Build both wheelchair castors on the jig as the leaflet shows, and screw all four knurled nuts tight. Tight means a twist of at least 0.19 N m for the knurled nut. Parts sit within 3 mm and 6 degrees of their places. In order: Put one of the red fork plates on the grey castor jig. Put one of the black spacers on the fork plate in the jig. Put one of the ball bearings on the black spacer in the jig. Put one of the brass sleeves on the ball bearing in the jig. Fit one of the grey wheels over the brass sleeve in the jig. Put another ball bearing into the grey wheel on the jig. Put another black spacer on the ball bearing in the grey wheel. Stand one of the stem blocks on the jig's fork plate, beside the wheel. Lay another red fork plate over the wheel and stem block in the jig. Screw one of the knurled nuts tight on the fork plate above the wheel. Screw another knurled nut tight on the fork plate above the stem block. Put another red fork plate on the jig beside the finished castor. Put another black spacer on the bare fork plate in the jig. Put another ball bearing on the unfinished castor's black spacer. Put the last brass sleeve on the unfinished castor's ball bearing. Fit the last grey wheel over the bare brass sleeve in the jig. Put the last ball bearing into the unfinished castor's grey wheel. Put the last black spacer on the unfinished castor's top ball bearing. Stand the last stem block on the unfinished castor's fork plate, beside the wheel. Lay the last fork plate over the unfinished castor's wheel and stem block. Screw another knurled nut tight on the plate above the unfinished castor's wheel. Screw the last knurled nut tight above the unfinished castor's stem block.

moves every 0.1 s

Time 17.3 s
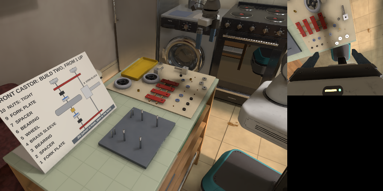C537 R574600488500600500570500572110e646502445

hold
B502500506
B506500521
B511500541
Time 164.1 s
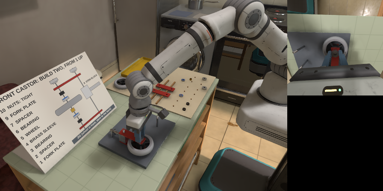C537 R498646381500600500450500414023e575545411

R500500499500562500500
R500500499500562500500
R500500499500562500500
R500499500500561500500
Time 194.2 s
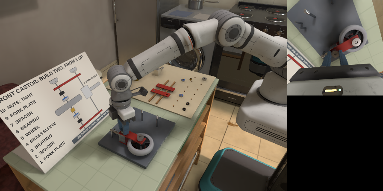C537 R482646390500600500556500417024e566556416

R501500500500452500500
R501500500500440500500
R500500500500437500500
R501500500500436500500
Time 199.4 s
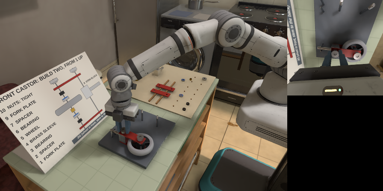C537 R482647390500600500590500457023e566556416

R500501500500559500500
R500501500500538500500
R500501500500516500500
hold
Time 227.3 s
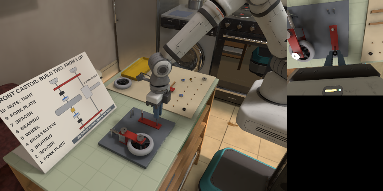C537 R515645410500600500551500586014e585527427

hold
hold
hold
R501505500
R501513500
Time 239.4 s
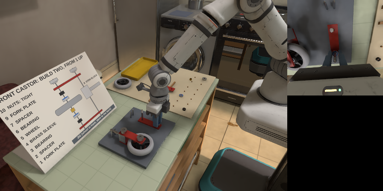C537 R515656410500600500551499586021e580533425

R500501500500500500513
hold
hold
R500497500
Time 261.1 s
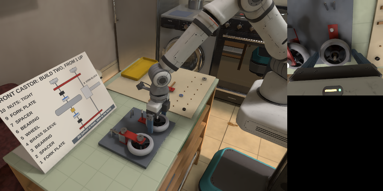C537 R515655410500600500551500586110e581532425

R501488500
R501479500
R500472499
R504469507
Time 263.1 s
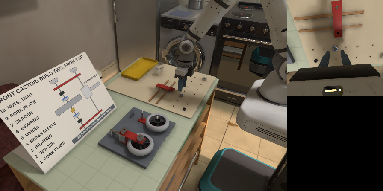C537 R549650469500600500551500586036e601516455

hold
hold
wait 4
R501504499
R501512499
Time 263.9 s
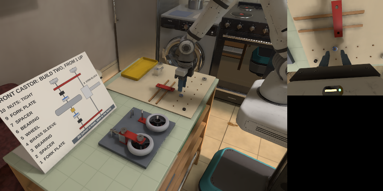C537 R549652468500600500551499586036e601516455

R501519499
R501521499
R501518499
R500514500
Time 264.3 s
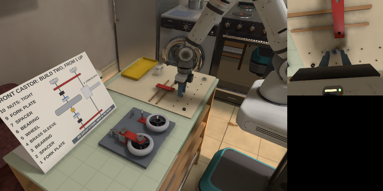C537 R549659468501600500551499586036e595520456

R500510500500500500474
hold
hold
hold
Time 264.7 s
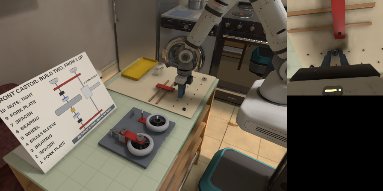C537 R549661468501600500551499586022e593521457

hold
hold
hold
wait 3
R499488500
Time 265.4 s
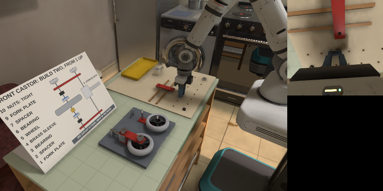C537 R549661468501600500551499586020e593521457

R499475500
R497461496
R494456490
R487459478
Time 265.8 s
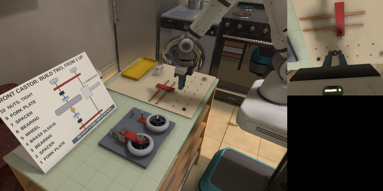C537 R547645465500600500551499586020e602515453

R480468466
R474481457
R471492453
R472498453
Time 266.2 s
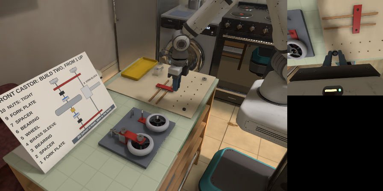C537 R537639448501600501551499586020e603513445

R473499453
R474499454
R474498454
R474499454
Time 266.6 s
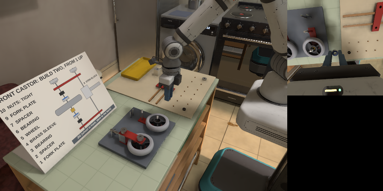C537 R527638429501600501551499586020e597517437

R473501454
R474506459
R478509466
R485509476
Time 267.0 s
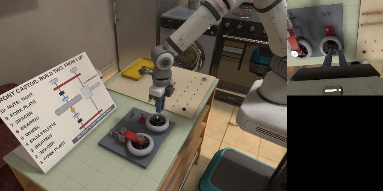C537 R517640413501600501551499586020e589524429

R491507485
R496504493
hold
hold
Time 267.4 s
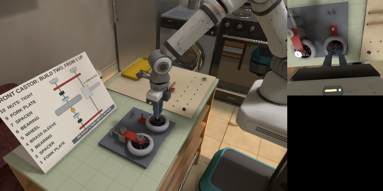C537 R516642410501600500551499586020e587526427

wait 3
R500500500
hold
hold
R500501500
R500503501
R500505501
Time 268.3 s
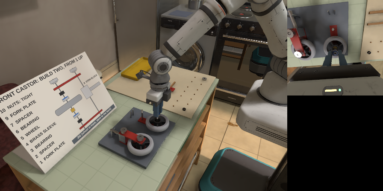C537 R515643410501600500551499586020e587526427

R500505501
R500505500
R500505500
R500506500
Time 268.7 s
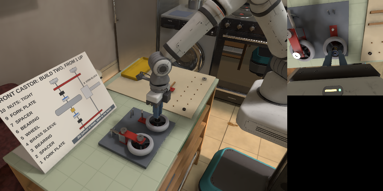C537 R515644410501600500551500586020e586527427

R500507500
R500506500
R500505500
R500505500
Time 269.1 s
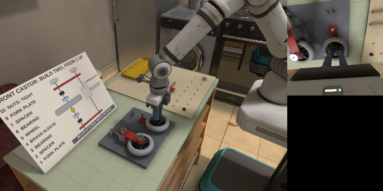C537 R515647410501600500551499586020e584528426

R500505500
R500505500
R500505500
R500505500
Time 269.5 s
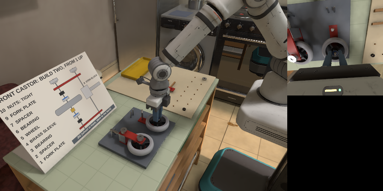C537 R515649410501600500551499586020e584529426

R500506500
R500504500
hold
hold
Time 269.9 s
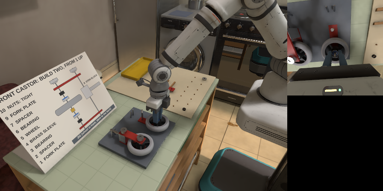C537 R515651410501600500551499586020e583530426

R500500500500500501515
R500500500500500501513
hold
hold
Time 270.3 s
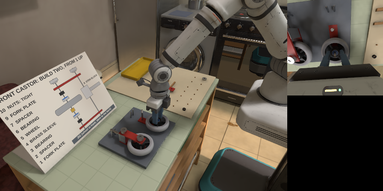C537 R515651410500600500551500586033e583530426

hold
hold
R500498500
R501486501
R503473502500501500500
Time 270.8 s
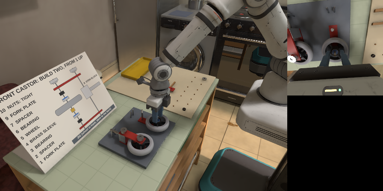C537 R515648411500600500551500586033e584529426

R509470507500505500500
R515477513500510499500
R525489522500514499500
R532498528500517500496
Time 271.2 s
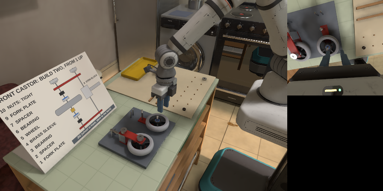C537 R523640417500600500563500578033e592522430

R536507531500519500500
R535512531500519500500
R535515530500520499500
R536515529500519500500
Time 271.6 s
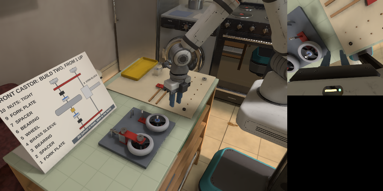C537 R537645430500600500582500557029e598517436

R534516527501513500500
R528516525501507500500
R519512519
R512508513
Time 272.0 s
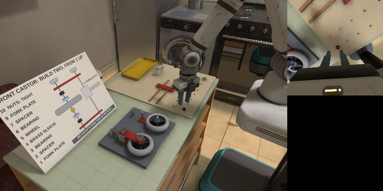C537 R547650439500600500587500549029e600515440

R506503506
R503501502
hold
R500500500
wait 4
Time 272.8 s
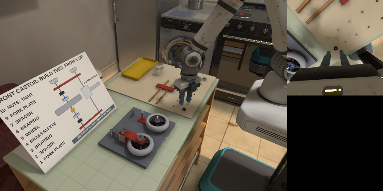C537 R548651440500600500587500549029e600515441

R500504500
R501512501
R502518501
R502520501
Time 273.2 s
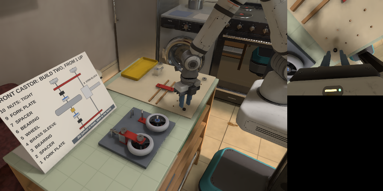C537 R549656440500600500587500549029e597517441

R501518500
R500515500
R500509500500500500478
R500504500
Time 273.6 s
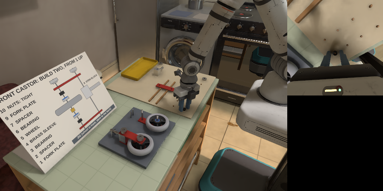C537 R549662440500600500587499549026e592520441

hold
hold
hold
hold
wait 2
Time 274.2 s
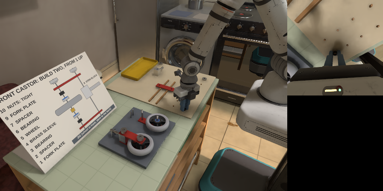C537 R549662440500600500587500549014e592520441

R500487501500499500500
R500474501500496500500
R496460497500491500500
R490456492500487500500
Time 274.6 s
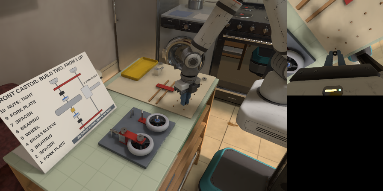C537 R548650440500600500583500556014e599516441

R480460483500483499500
R474469475500481499500
R465483468500482500500
R460493465500484500500
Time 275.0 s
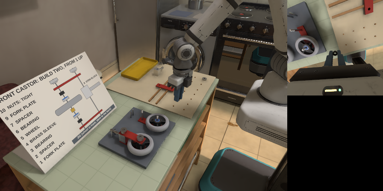C537 R536639429500600501566499575014e603514437

R458499465499485500500
R459501466499486500500
R463504469499490501500
R468508473500494501500
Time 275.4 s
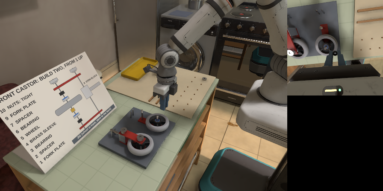C537 R521640415501600500552499585014e592521430

R477508480
R486506487
R494503493
hold
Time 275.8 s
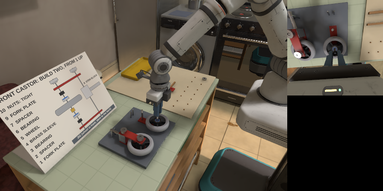C537 R515642410500600501551499586014e587526427

hold
hold
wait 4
R500501500
R500503500
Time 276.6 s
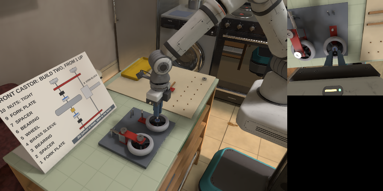C537 R515643411500600500551500586014e587526427

R501505499
R501506499
R500506500
R500505500
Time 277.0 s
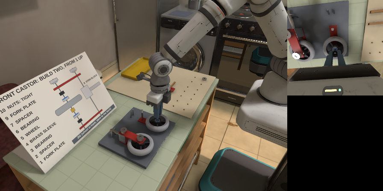C537 R515645410500600500551500586014e586527427

R500506501
R500506500
R500506500
R500505500
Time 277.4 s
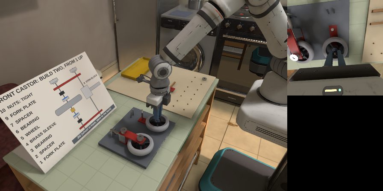C537 R515647410500600500551500586014e585528426

R500505500
R500505500
R501506500
R501506500
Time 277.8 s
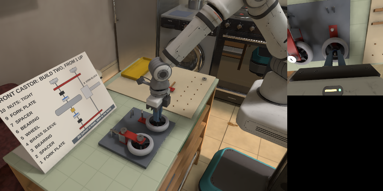C537 R515649410500600500551500586014e584529426

R500504500
hold
hold
hold
R501500500500500500515
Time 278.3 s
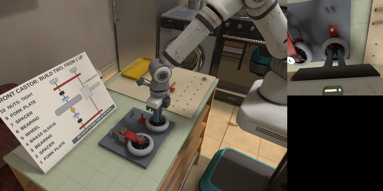C537 R515651410500600500551500586014e583530426

R501500500500500500514
hold
R500500500
hold
hold
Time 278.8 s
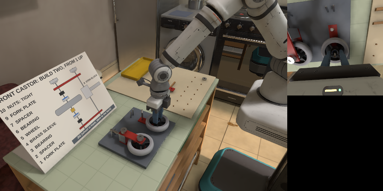C537 R516651410500600500551500586028e583530426

R499491501
R499477501
R500469512500505500500
R502472530500514500500
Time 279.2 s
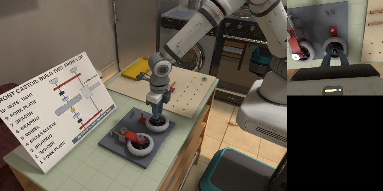C537 R515643412500600501553500585028e586526427

R503483546500522500500
R504494552500525500500
R505501554500525499516
R505503555500525499500
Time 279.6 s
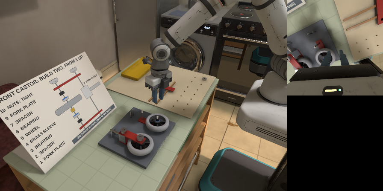C537 R517639432500600500578500563028e589523437

R504503556500526500500
R504503555501526500500
R502503555501526500500
R501502556501526500500
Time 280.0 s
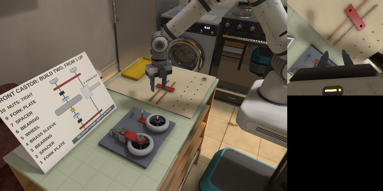C537 R518641454501600500595499531044e589523448

R502501557500526500500
R504502556500526500500
R504502555501526500500
R502502555501526500500
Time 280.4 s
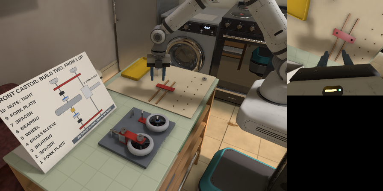C537 R519641477501600500600499494044e589525459

R502501555501526500500
R503501556500526500500
R503501557500526500500
R502502558501526500500
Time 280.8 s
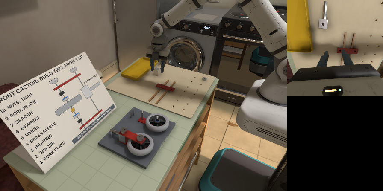C537 R519642500501600499591499458044e588529470

R502505553501521500500
R502508545501512500500
R503510534500505500500
R501509524
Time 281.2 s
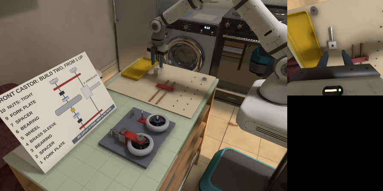C537 R520645519501600499580499440044e587535480

R501507514
R500503505501500501500
R500500501
hold
